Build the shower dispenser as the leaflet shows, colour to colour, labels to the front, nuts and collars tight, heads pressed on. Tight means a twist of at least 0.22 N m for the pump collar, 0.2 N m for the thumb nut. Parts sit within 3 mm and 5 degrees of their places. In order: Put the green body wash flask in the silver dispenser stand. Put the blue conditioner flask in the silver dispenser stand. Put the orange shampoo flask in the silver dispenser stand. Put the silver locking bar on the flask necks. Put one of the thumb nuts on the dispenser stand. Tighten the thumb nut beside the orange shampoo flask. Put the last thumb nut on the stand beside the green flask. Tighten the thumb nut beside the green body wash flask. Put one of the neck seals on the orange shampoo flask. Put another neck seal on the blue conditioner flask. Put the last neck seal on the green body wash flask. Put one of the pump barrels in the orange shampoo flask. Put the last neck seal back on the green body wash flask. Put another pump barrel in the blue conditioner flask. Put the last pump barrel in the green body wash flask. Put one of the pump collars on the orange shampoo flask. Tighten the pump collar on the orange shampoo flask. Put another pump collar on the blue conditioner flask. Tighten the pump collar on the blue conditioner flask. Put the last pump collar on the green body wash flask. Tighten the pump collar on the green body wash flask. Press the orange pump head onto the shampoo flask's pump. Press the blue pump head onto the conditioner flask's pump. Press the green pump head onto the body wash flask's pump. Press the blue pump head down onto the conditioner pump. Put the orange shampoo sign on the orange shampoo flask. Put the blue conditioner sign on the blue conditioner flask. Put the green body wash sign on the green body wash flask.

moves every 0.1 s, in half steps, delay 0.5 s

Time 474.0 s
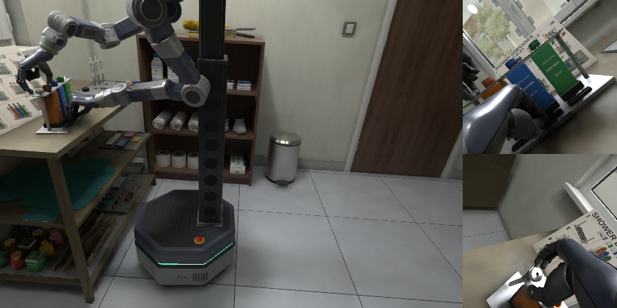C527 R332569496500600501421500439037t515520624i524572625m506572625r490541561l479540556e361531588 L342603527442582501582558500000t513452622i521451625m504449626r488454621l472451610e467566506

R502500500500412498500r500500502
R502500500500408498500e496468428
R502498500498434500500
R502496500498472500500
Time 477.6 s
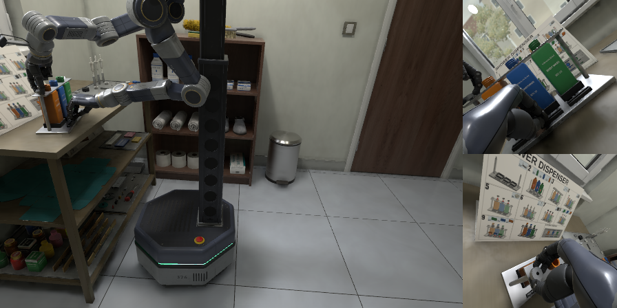C527 R332569496500600500429500570016t513531624i524563625m506561624r490543556l478542551e371524553 L342603527442582500582558500000t513452622i521450625m504448626r488454621l472451610e467566506

R502500504502396500500t502493499i500507500m500509500r500498503l500499501e467520602
R503502506502394498500t502493500m500507501r500498506l501498505
R502502504502394498500m500505501r500498506l500499504e480510599
R504500502500396500500t501499501r500500503l500499503
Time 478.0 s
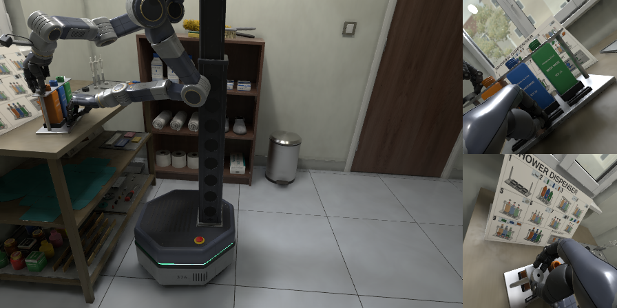C527 R331569496499600500410500544023t512526624i524565625m506564624r490543556l478542551e366526562 L342603527442582501582558500000t513452622i521450625m504449626r488454621l472451610e467566506

R502498502500398500500t500501500r500500502l500500502e494500573
R500500502500404498500t500502500r500499503e492486555
R500500502500410498500l501500502
R500498502500414500500r500500502
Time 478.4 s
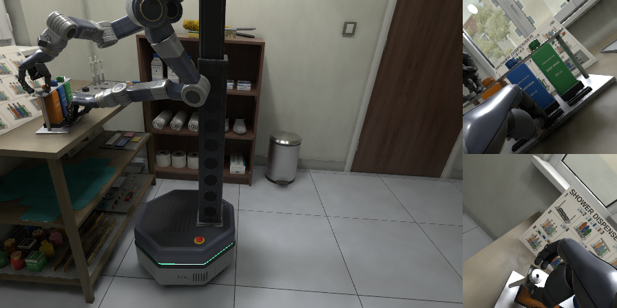C527 R331569496500600500406500467037t515519624i524572625m506572625r490540561l478540555e360529583 L342603527442582501582558500000t512452622i521450625m504449626r488454621l472451610e467566506

R498498500498416500500r500500502l500500502
R500498500498416498500r500501501l500500502
R502500500500412498500
R502500500500408500500e496472428
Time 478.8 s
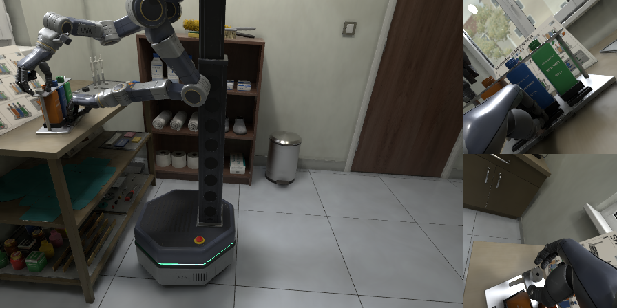C527 R332569496500600501452501412037t515520624i524572625m506572625r490539564l478540557e359528595 L342603527442582500582558500000t512452622i521450625m504448626r488454621l472451610e467566506

R502498500500426500500
R502498500498464500500
hold
hold
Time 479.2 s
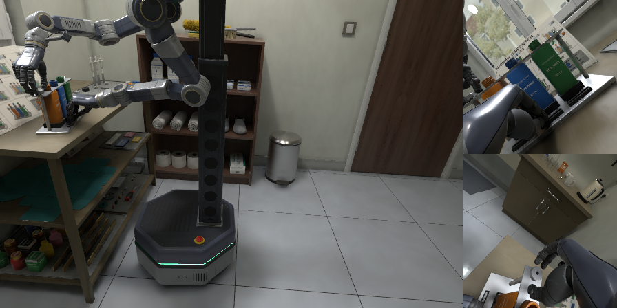C527 R331569496500600500506500400036t515521624i524572625m506572625r490540566l478540559e359528593 L342603527442582500582558500000t512452622i521450625m504448626r488454621l472451610e467566506

R500498502
hold
hold
R502498500
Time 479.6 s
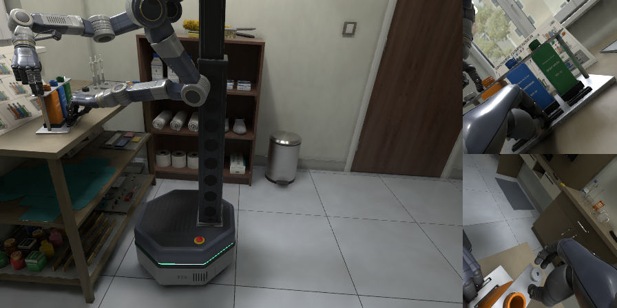C527 R332569496500600500546499411036t515521624i524572625m506572625r490540566l478540559e359523581 L342603527442582501582558500000t512452622i521450625m504448626r488454621l472451610e467565506

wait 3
R502498500500502500500t500508500i500493501m500492500
R502498502500504500500t500512500i500490501m500488500
R500500502500510502500t500508500i500492500m500492500
R502500500500520500500t501509498i499496499m500496499
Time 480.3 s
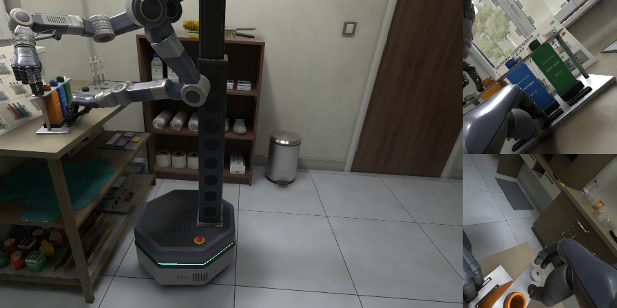C527 R332569496500600500546500411036t515521624i524572625m506572625r490540566l478540559e359523581 L342603527442582501582558500000t513452622i521450625m504448626r488454621l472451610e467565506

R502500500500548500500t502519494i499491497m500492496r500500497l501500498
R500500502500576500500t504530488i498486495m500487494e499516562
R502498500500584500500t504531486i498485494m499486493r500500497l501500497
R502498500500584500500t504531487i497484494m499485493r500500497e502510536
R502498498498584500500t503529488l500500498
